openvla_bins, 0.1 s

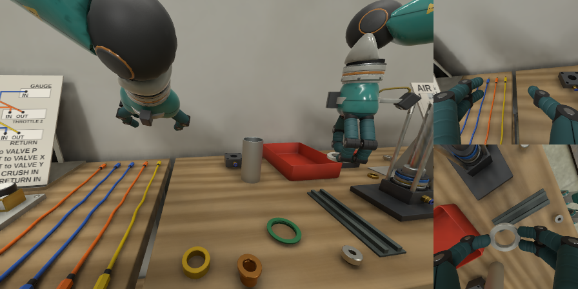R 262 28 346, 0 96 29, -36 27 -89, 40, tips 0 -31 130, 12 25 131, -12 26 131. L -135 -50 374, -26 20 94, 96 17 23, 74, tips 0 46 146, 12 -45 147, -12 -45 146. Base. Head -9 17. Camera 239, 0 -96 -30

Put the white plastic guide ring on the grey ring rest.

127 137 130 128 128 128 51 128 128 128 128 128 128 128 128 128 128 128 128 128 128 128 151 128 128 128 128 128 128 128 128 128 128 128 128 128 128
